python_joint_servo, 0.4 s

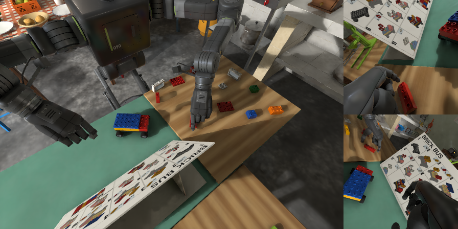R joints 135 80 -109 115 103 -67 2, 438 -317 162, 0 0 -100, 83 56 0, 35, tips 15 12 112, 15 81 113, 6 43 74, -10 40 66, -22 39 60. L joints 103 35 -100 99 78 -49 26, 542 48 35, 0 0 -100, -71 70 0, 57, tips 15 3 124, 15 -96 125, 6 -43 74, -10 -40 66, -21 -39 60. Torso joints 207. Base. Camera 768 -229 592, -44 32 -84, 59 80 -1
right.servo_j([2.364, 1.400, -1.905, 2.015, 1.790, -1.164, 0.033])
right.gripper.move(0.035)
right.move_thumb(0.015, 0.012, 0.112)
right.move_index(0.015, 0.081, 0.113)
right.move_middle(0.006, 0.043, 0.074)
right.move_ring(-0.010, 0.040, 0.066)
right.move_little(-0.022, 0.039, 0.060)
left.servo_j([1.803, 0.608, -1.740, 1.736, 1.364, -0.848, 0.455])
left.gripper.move(0.057)
left.move_thumb(0.015, 0.003, 0.124)
left.move_index(0.015, -0.096, 0.125)
left.move_middle(0.006, -0.043, 0.074)
left.move_ring(-0.010, -0.040, 0.066)
left.move_little(-0.021, -0.039, 0.060)
torso.move(0.207)
base.move(0.000, 0.000, 0.000)

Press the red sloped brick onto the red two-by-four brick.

right.move_middle(0.006, 0.044, 0.074)
right.move_ring(-0.010, 0.040, 0.065)
right.move_little(-0.021, 0.039, 0.060)
left.servo_j([1.791, 0.606, -1.746, 1.732, 1.351, -0.836, 0.458])
left.gripper.move(0.052)
left.move_thumb(0.015, -0.004, 0.124)
left.move_index(0.015, -0.090, 0.125)
left.move_middle(0.006, -0.043, 0.075)
